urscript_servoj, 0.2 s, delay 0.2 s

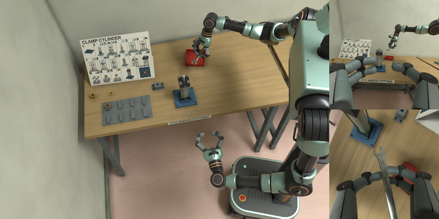R joints 16 36 77 48 -85 33, 537 -434 1031, 22 21 -95, 76 -65 3, 5, tips 0 -12 129, 12 12 131, -12 8 131. L joints -11 11 84 114 -73 -20, 422 94 1081, 37 -92 11, -93 -37 0, 29, tips 0 24 129, 12 -23 131, -12 -23 131. Torso joints 942. Base. Camera 371 761 2317, 19 -52 -84, -97 -21 -9
servoj([0.2866, 0.6202, 1.3420, 0.8361, -1.4749, 0.5705]) # right
rq_move(245) # right
set_thumb([0.000, -0.012, 0.129]) # right
set_index([0.012, 0.012, 0.131]) # right
set_middle([-0.012, 0.008, 0.131]) # right
servoj([-0.1872, 0.1919, 1.4600, 1.9826, -1.2656, -0.3486]) # left
rq_move(196) # left
set_thumb([0.000, 0.024, 0.129]) # left
set_index([0.012, -0.023, 0.131]) # left
set_middle([-0.012, -0.023, 0.131]) # left
set_torso([0.942])
set_base([0.000, 0.000, 0.0000])

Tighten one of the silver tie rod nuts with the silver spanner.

servoj([0.0894, 0.7531, 1.3904, 1.0482, -1.1960, 0.7618]) # right
rq_move(255) # right
set_thumb([0.000, -0.007, 0.126]) # right
set_index([0.012, 0.000, 0.123]) # right
set_middle([-0.012, 0.008, 0.130]) # right
set_index([0.012, -0.022, 0.131]) # left
set_middle([-0.012, -0.023, 0.130]) # left
set_base([0.000, 0.000, -0.0002])
